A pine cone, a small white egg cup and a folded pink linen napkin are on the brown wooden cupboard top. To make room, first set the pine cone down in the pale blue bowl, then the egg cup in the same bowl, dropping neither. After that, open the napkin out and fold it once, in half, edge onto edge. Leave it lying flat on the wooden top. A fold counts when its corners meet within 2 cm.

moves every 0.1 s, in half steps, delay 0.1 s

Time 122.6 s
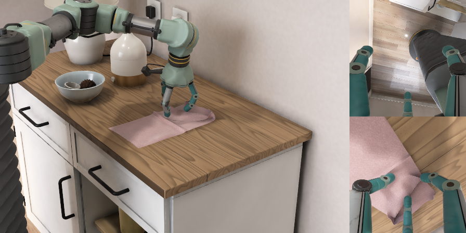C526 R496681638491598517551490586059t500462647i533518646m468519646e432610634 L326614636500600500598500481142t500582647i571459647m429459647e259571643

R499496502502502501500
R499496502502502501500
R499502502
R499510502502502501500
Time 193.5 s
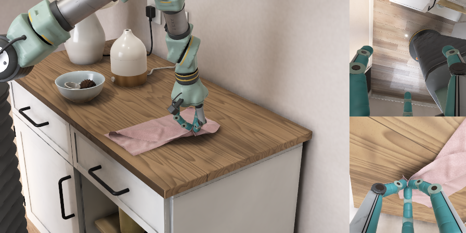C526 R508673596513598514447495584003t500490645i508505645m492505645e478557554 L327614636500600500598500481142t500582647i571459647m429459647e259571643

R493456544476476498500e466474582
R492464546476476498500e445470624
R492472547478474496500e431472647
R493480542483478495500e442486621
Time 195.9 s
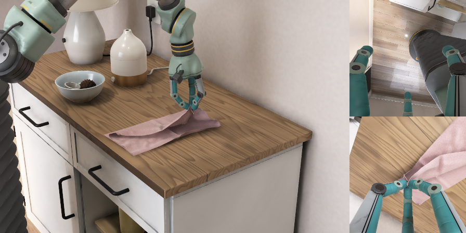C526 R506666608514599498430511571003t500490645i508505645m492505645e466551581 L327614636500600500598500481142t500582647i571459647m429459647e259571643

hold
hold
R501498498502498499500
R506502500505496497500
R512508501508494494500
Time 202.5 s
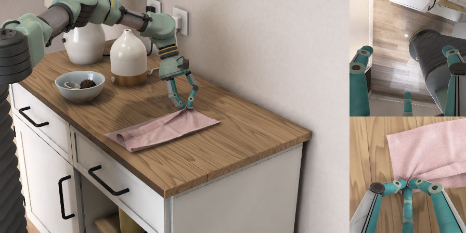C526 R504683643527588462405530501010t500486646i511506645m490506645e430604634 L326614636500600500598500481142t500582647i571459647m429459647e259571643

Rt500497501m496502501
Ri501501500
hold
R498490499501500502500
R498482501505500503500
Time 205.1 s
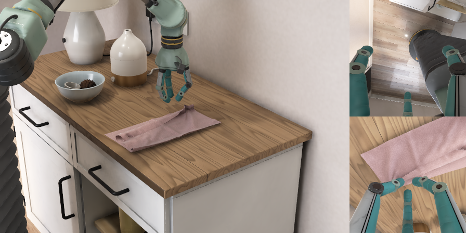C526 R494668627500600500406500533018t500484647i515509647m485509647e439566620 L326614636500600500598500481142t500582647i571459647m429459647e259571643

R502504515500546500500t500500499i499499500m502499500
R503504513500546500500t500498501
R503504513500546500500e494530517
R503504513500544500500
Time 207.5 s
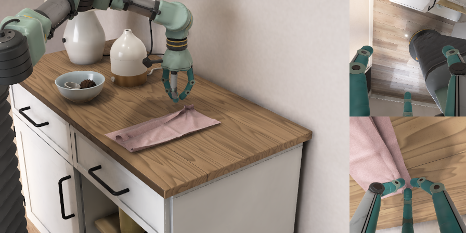C526 R498675642500600499524501597014t500485647i513507646m487507646e433592632 L326614636500600500598500481142t500582647i571459647m429459647e259571643

R501500498506504502500t500501500i499500500
R502504499509508504500
R505512497516514508500
R507518498524518512500
R507526498525522515500
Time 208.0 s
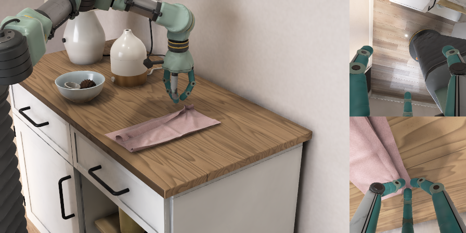C526 R499676643497600506529495596013t500486647i512507646m487507646e436592631 L326614636500600500598500481142t500582647i571459647m429459647e259571643

R507530498525520517500
R504532499517516513500
R502530499513510507500
R500522500
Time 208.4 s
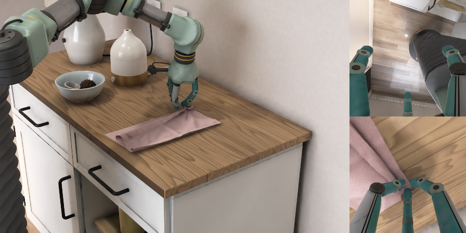C526 R500682643489597520541486590013t500486647i512507646m487507646e443594628 L327614636500600500598500481142t500582647i571459647m429459647e259571643

R499514498
hold
Rt500499500
hold
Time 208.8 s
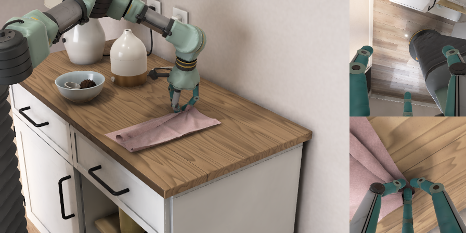C526 R500685643489597522542485589012t500487646i512507646m487507646e443596628 L326614636500600500598500482142t500582647i571459647m429459647e259571643

hold
R499500502500496500500t500495501i502501500m498501500
R499498504499492502500t500492501i504502500m496502500e509504496
R501498504499490502500t500491501i504503500e510502494
R501498504499490502500t500491501i504502500m496502500
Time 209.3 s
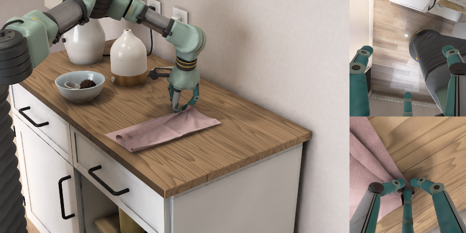C526 R500685644488597521540485590015t500485646i514508646m486508646e444596628 L326614636500600500598500482142t500582647i571459647m429459647e259571643

R501498504498492499500t500490501i504502500m496502500
R501498504498494499500t500489502i505503500m495503500
R501498504498494499500t500489502
R501498504499494502500t500488502i505503500m495503500
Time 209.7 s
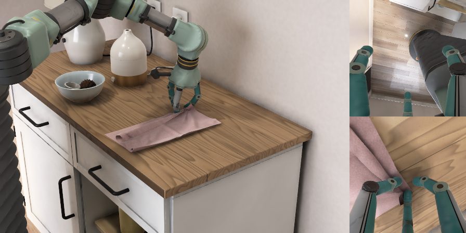C526 R500684645487597520535486592030t500476646i519511646m481511646e445596627 L326614636500600500598500482142t500582647i571459647m429459647e259571643

R501500504499494502500
R501500504t500489501i505503500m495503500
R501500504500496500500t500491501
R501500504t500489501i505503500m496503500
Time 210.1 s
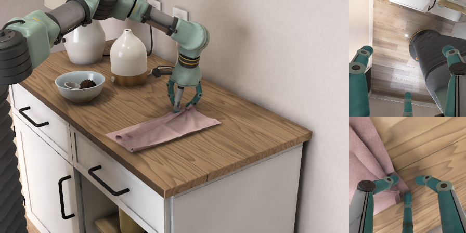C526 R501684647485597519533487593040t500470646i523513646m477513646e446597627 L326614636500600500598500481142t500582647i571459647m429459647e259571643

R501500502500496500500
R501500502t500490501i504502500m496502500
R501500502500496500500
R501500504t500490501i504502500m495502500
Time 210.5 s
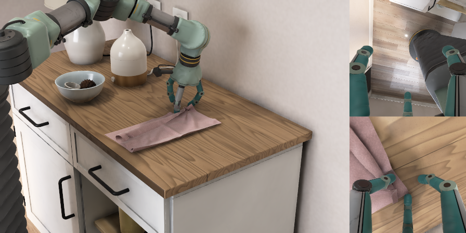C526 R501684648484597519531487594053t500462646i528516646m472516646e447597626 L326614636500600500598500481142t500582647i571459647m429459647e259571643

R501500502t500492501
R501500502500498500500t500491501i505503500m495503500
R501500502
R501500502500498500500t500494501
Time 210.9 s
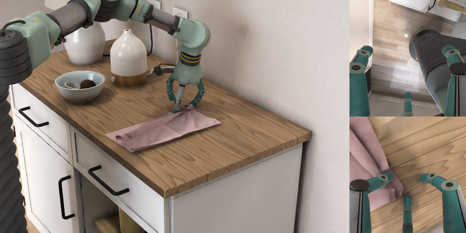C526 R501684649484597519530487595061t500458646i532518647m468518646e447598626 L326614636500600500598500481142t500582647i571459647m429459647e259571643

Rt500496501
Rt500498501
Rt500500501
Rt500501500
Rt500502500
Rt500502500
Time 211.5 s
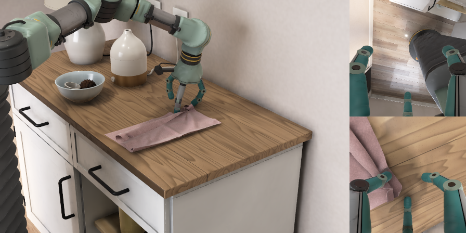C526 R501684650483597518529487595066t500456647i534520647m465520646e448598626 L326614636500600500598500481142t500582647i571459647m429459647e259571643

Rt500503500
Rt500504500
R501492498
R499482498501498498500t500505499i497498500m503498500
R499466496499498496500t500512499i490494500m510494500
R501456490496494493500t500513500i490494500
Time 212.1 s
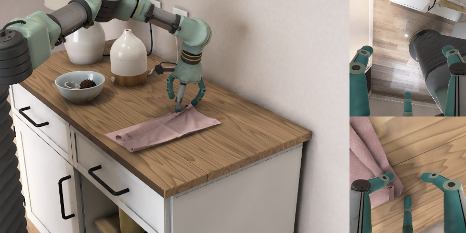C526 R502682650484597518528487595058t500463646i532518647m468518646e447597626 L327614636500600500598500482142t500582647i571459647m429459647e259571643

R505456481491490487500t500512500i490494500m510494500
R508464471486484484500t500502499i496498499m504498499
R509476465480480480500t500513495i482490493m518490493
R512482464480478480500t500503500i498499500m503499500e474496512
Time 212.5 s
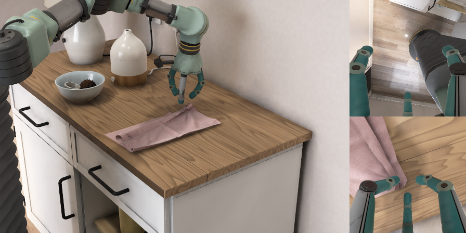C526 R503675645492599509519492598034t500474645i521512645m479512645e443593628 L326614636500600500598500481142t500582647i571459647m429459647e259571643

R510488470484482483500t500513496i486492494m514492494e479498509
R507492479488488489500t500497502i505503503m495503503e486498505
R501494488491494494500t500504499i494496498m506497498e493504504
R500496494497498497500t500495503i507504504m493504504e495506503
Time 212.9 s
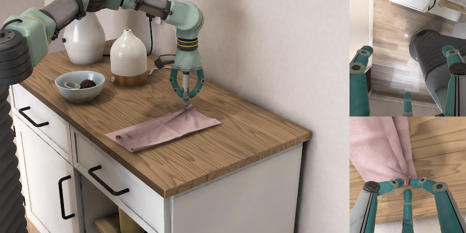C526 R505674641499600500510500599021t500480645i515509644m485509644e440592629 L326614636500600500598500482142t500582647i571459647m429459647e259571643

hold
hold
hold
R503500495501502496500t500503500i497498500m503498500
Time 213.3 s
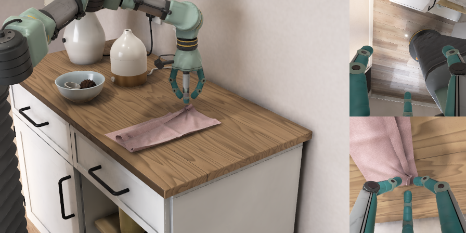C526 R505674641500600500510500599028t500478646i519511646m481511646e440592629 L326614636500600500598500481142t500582647i571459647m429459647e259571643

R509506490504504491500t500504500i496498500
R519516482509508482500t500505500i496498500m504498500
R527522476510512476500t500504500i496498500m504498500
R532528473511512472500t500503499i495497498m505497498
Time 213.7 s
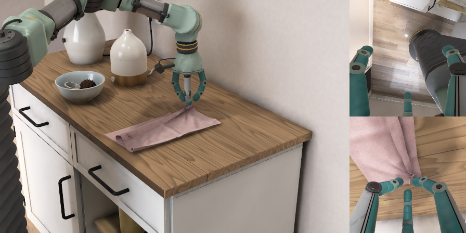C526 R509677639509600504514495599020t500483646i516509647m485509646e438593630 L326614636500600500598500482142t500582647i571459647m429459647e259571643

R532532473511512474500t500511495i484491492m515491492
R522532481509508482500t500503499i495497498m504497498
R512530487505506489500t500508497i490494495m509494495
R504522493503502495500t500497502i503502502m497502503
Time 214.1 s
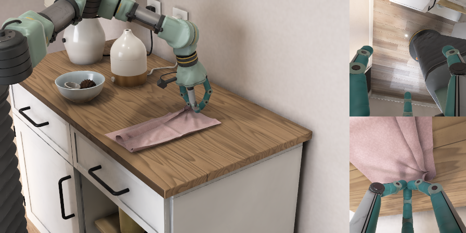C526 R514683635521597508519488597002t500489644i507504643m492504643e436598632 L326614636500600500598500481142t500582647i571459647m429459647e259571643

R501512496t500495503i507504504m494504504
hold
R498500499
hold
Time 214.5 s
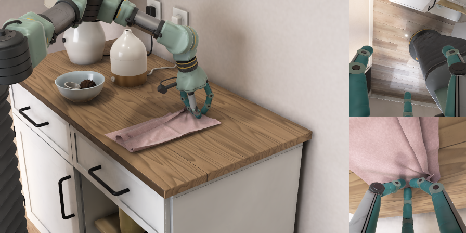C526 R514685635523597509519487597013t500486646i513507647m487507646e436599632 L326614636500600500598500482142t500582647i571459647m429459647e259571643

hold
R499500502t500495501i503502500m497502500
R499498504t500493501i505503500
R499498504t500490501i507504500m496503500
R499498504498502499500t500491501i504503500
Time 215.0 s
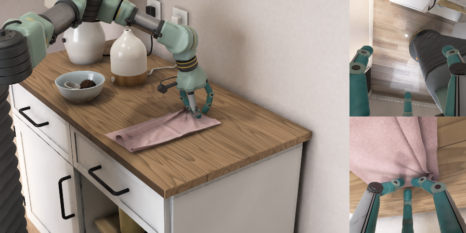C526 R514684636523597509519487597021t500482646i517509646m484509646e436599632 L326614636500600500598500481142t500582647i571459647m429459647e259571643

R499500504t500490501i504503500m496503500
R500500506t500490501i503502500m495502500
R501498504t500489501i504502500m495502500
R501498504t500489501i505503500m495503500
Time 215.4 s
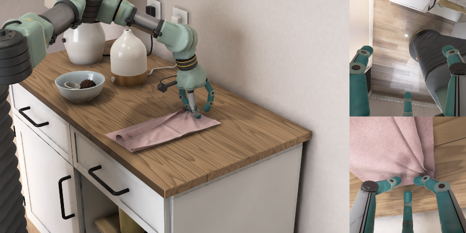C526 R514684637523597508519487597033t500474646i520512646m479512646e436600632 L326614636500600500598500482142t500582647i571459647m429459647e259571643

R501500504t500490501
R501500504t500490501i505503500m495503500
R499500504
R499500504t500490501i505503500m495503500
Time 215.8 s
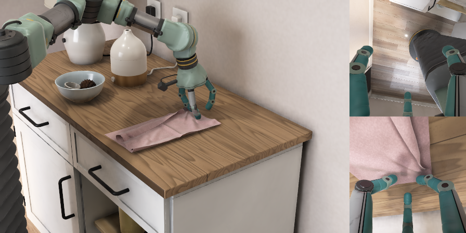C526 R514684639523597508519488597046t500466646i526515646m474515647e436601632 L326614636500600500598500482142t500582647i571459647m429459647e259571643

R501500504t500492501
R501500504t500491501i505503500m495503500
R501500504m497502500
R501500504t500492500i505503500m496503500
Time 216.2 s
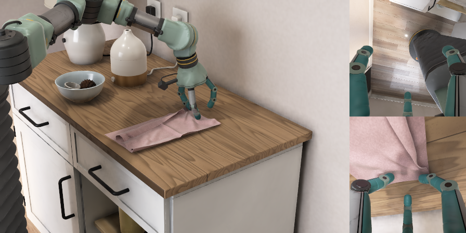C526 R515684640523597508519488597056t500460646i530517646m470517647e436601632 L326614636500600500598500481142t500582647i571459647m429459647e259571643

R501500504m497502500
R501500504t500493500i504503500m495502500
R499500504500502500500t500495501
R499500504t500494501i505503501m495502500
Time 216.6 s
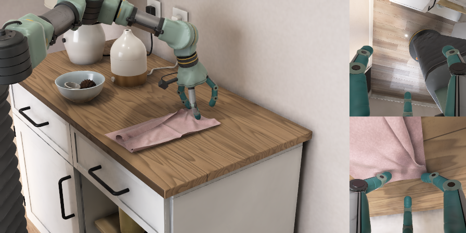C526 R515684641523597508520488597067t500454646i534520646m465520647e436602632 L326614636500600500598500481142t500582647i571459647m429459647e259571643

R499500504m497502500
R501500504t500494500i505503500m496503500
R500500506t500495500
R500500506t500494500i506503500m495503500
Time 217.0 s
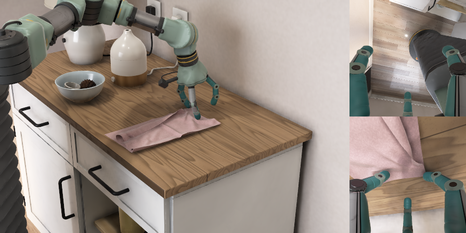C526 R515684643523597507520488597077t500450646i539523647m461522647e436602632 L326614636500600500598500481142t500582647i571459647m429459647e259571643

R499500504
R499500504t500494500i505503500m495503500
R499500504t500496500i505503500e502502499
R500498506i505503500e502502499
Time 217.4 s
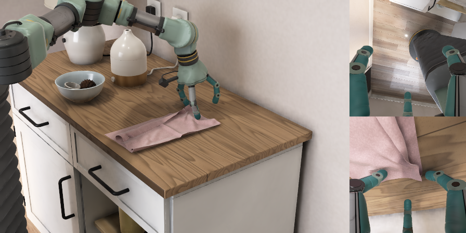C526 R515684644523597507520488597087t500445646i543525646m457525647e436603632 L326614636500600500598500481142t500582647i571459647m429459647e259571643

Rt500499500e502502499
Rt500501500i504502500
Rt500503500i501501500
Rt500504500i501500500
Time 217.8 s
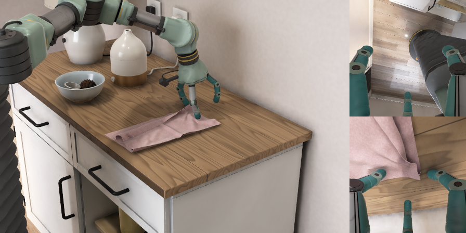C526 R515683644523597507520488597090t500444646i545526646m456526647e436602632 L326614636500600500598500481142t500582647i571459647m429459647e259571643

hold
Rt500503500
Ri500500501
Rt500502501
R499492498t500502501
R499482498t500505500i497498500m504498500
R497468497t500512500i490494500m510494500
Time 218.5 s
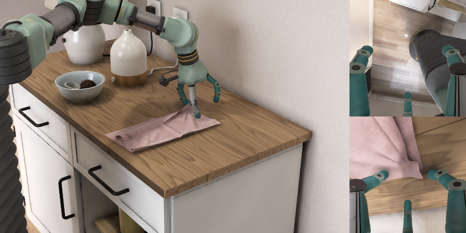C526 R515683644523597508520488597087t500449647i545526647m456526647e436602632 L326614636500600500598500482142t500582647i571459647m429459647e259571643

R495456497499502502500t500512499m510494500
R489460493498504506500t500512500i490494500m510494500
R485470488498504508500t500512500i489494500m510494500
R479484486497506510500t500512500i489494499m511494500
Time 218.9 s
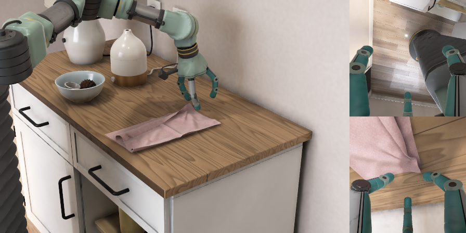C526 R514677644521598507522489597061t500463647i535520647m466519647e435597632 L326614636500600500598500482142t500582647i571459647m429459647e259571643

R477488486497506512500t500512500i489493500m511494500
R475492485497508512500t500506500i490494500m506496500
R475492485496508514500t500504500i495497500m505497500
R475494485499508512500i498499499m502499499
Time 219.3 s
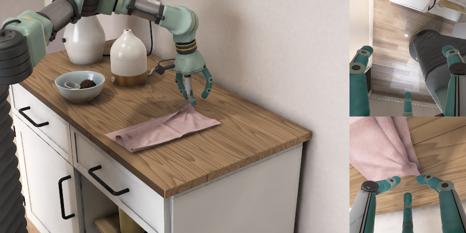C526 R510675641515599504526492596035t500476647i522513647m477513647e435595632 L326614636500600500598500481142t500582647i571459647m429459647e259571643

R475492485499508512500t500506498i495497497m507496497
R475494483497506512500t500501500i499499500m502499500
R475494485496506514500t500499500
R477494486496506514500
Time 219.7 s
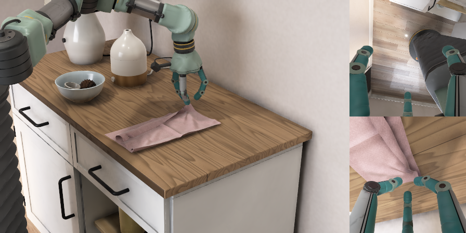C526 R506675639507600502531495595027t500479646i519511646m481511646e435593632 L326614636500600500598500481142t500582647i571459647m429459647e259571643

R479494486497508512500
R485494488496506507500
R487496493498504506500
hold
